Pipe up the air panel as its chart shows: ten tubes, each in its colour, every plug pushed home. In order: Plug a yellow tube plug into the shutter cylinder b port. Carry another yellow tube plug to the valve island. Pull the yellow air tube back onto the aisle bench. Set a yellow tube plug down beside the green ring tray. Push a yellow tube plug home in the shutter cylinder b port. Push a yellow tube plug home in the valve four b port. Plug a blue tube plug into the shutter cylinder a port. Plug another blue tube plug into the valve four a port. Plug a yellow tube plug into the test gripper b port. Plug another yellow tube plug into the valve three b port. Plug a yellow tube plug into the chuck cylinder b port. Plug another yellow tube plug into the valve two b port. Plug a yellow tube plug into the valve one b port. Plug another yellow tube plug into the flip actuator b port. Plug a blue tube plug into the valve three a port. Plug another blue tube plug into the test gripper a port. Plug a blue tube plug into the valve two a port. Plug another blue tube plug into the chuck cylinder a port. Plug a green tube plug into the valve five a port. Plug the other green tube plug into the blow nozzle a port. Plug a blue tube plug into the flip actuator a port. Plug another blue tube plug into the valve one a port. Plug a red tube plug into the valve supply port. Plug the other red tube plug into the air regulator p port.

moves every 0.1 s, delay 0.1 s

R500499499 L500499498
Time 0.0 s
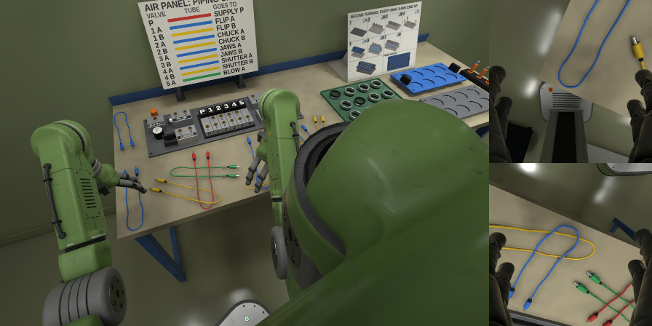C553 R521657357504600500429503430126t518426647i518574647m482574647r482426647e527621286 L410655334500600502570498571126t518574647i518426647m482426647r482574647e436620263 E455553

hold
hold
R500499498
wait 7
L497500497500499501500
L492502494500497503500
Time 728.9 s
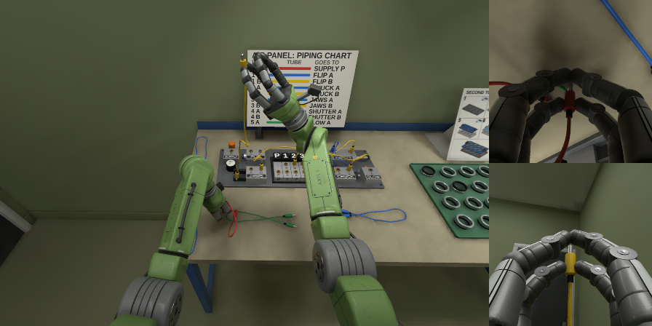C546 R507558379437422507521493598000t518494647i518506648m482511647r482488646e549622296 L476680364513598514434498575000t518506646i518494646m482488647r482511647e458632280 E500546

hold
hold
hold
R499499498
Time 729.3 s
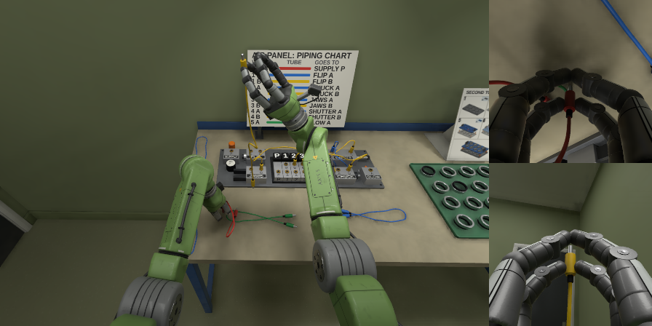C546 R507558379438422507521493598000t518494647i518506648m482511647r482488646e549622296 L476680364513598515434498575000t518506646i518494646m482488647r482511647e458632280 E500546

hold
hold
hold
hold
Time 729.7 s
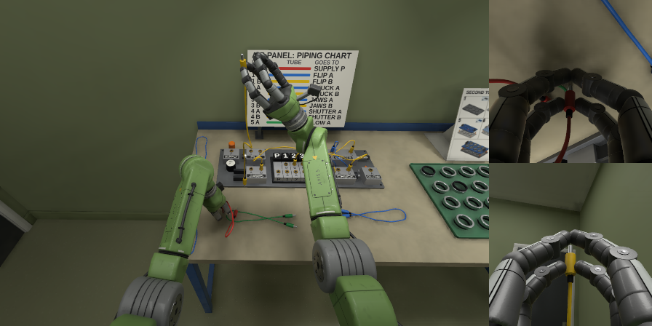C546 R506558379438422507521493598000t518494647i518506648m482511647r482488646e549622295 L476680364513598515434498575000t518506646i518494646m482488647r482512647e458632280 E500546

hold
hold
hold
hold
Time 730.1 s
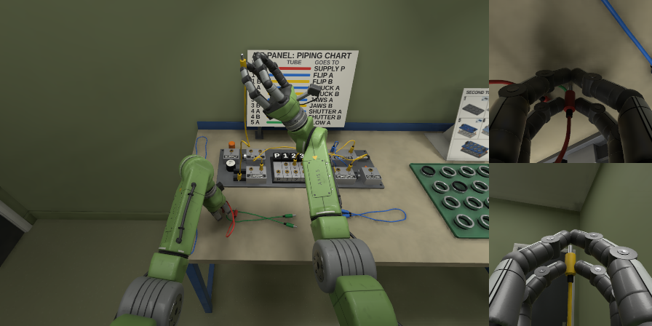C546 R506558379438422507521493598000t518494647i518506648m482511647r482488646e549622295 L476680364513598515434498575000t518506646i518494646m482488647r482511647e458632280 E500546

hold
hold
hold
hold
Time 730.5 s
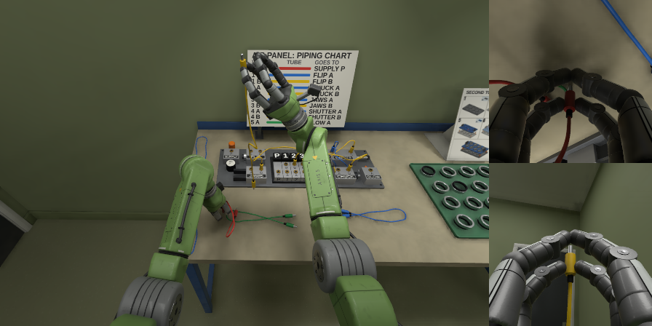C546 R506558379438422507521493598000t518494647i518506648m482511647r482488646e549622295 L476680364513598515434498575000t518506646i518494646m482488647r482511647e458632280 E500546

hold
hold
hold
hold
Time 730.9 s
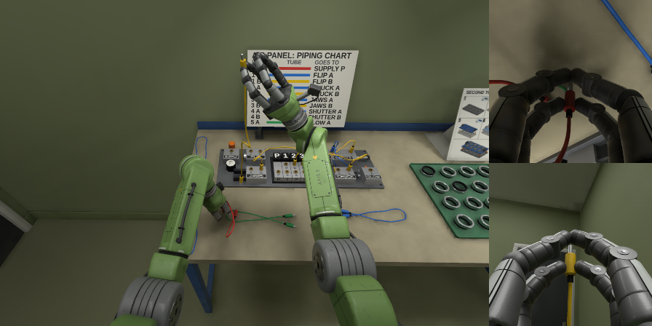C546 R506558379438422507521493598000t518494647i518506648m482511647r482488646e549622295 L476680364513598515434498575000t518506646i518494646m482488647r482511647e458632280 E500546

hold
hold
hold
hold
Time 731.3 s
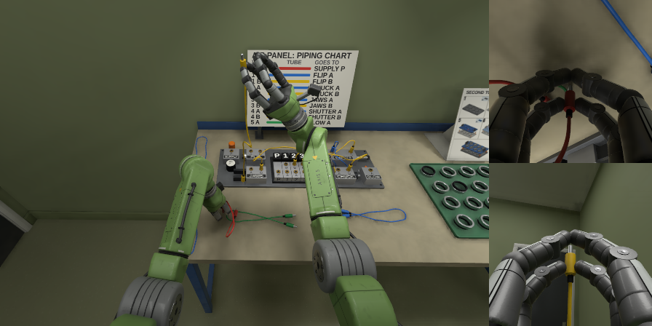C546 R506558379438422507521493598000t518494647i518506648m482511647r482488646e549622295 L476680364513598515434498575000t518506646i518494646m482488647r482511647e458632280 E500546

hold
hold
hold
hold
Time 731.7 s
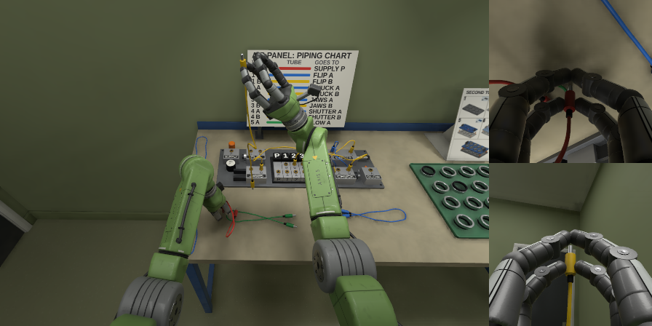C546 R506558379438422507521493598000t518494647i518506648m482511647r482488646e549622295 L476680364513598515434498575000t518506646i518494646m482488647r482511647e458632280 E500546

hold
hold
hold
hold
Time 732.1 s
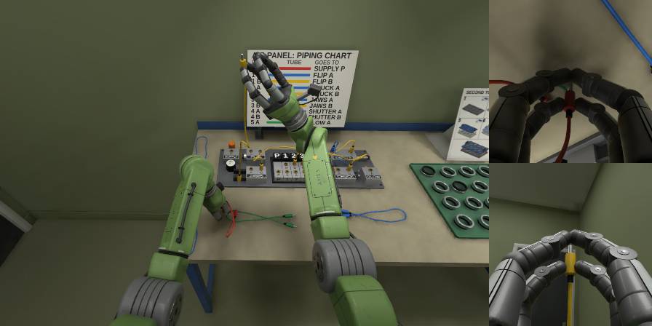C546 R506558379438422507521493598000t518494647i518506648m482511647r482488646e549622295 L476680364513598515434498575000t518506646i518494646m482488647r482511647e458632280 E500546

hold
hold
hold
hold
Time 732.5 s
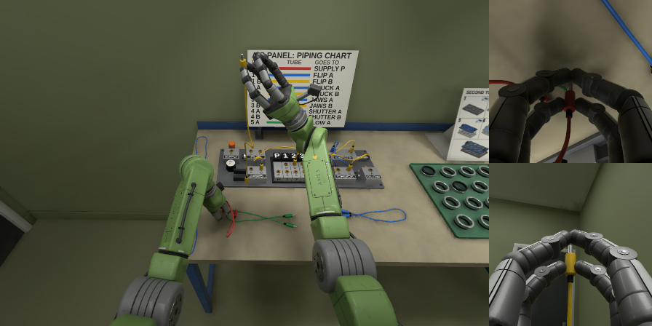C546 R506558379438422507521493598000t518494647i518506648m482511647r482488646e549622295 L476680364513598515434498575000t518506646i518494646m482488647r482511647e458632280 E500546

hold
hold
hold
hold
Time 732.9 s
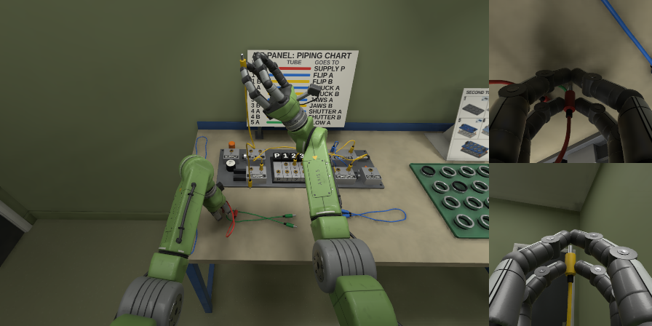C546 R506558379438422507521493598000t518494647i518506648m482511647r482488646e549622295 L476680364513598515434498575000t518506646i518494646m482488647r482511647e458632280 E500546

hold
hold
hold
hold
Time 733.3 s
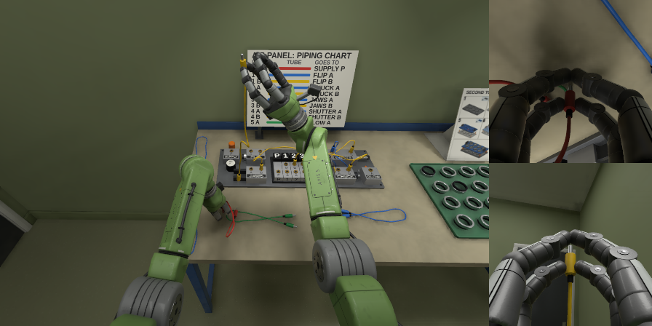C546 R506558379438422507521493598000t518494647i518506648m482511647r482488646e549622295 L476680364513598515434498575000t518506646i518494646m482488647r482511647e458632280 E500546

hold
hold
hold
hold
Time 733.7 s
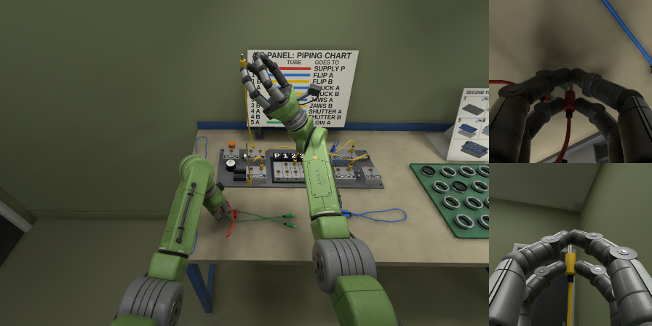C546 R506558379438422507521493598000t518494647i518506648m482511647r482488646e549622295 L476680364513598515434498575000t518506646i518494646m482488647r482511647e458632280 E500546

hold
hold
hold
hold
